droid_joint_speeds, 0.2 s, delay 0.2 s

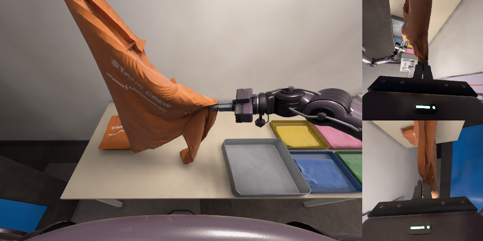R joints 93 83 -95 125 -23 27 71, 469 -120 520, 31 88 -37, -95 29 -10, 3. L joints 170 33 -146 70 -50 84 -103, 504 220 865, 27 -63 -73, 95 29 10, 3. Torso joints 936. Base. Head 0 50. Camera 132 0 847, 64 0 -77, 0 -100 0

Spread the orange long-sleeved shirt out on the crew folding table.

[0.27, -0.01, 0.19, -0.17, -0.52, 0.23, -0.02, 0.96, -0.04, 0.08, 0.03, 0.02, -0.31, -0.11, -0.43, 0.95, 0.004, 0.000, 0.000, 0.00, 0.00, 0.00]
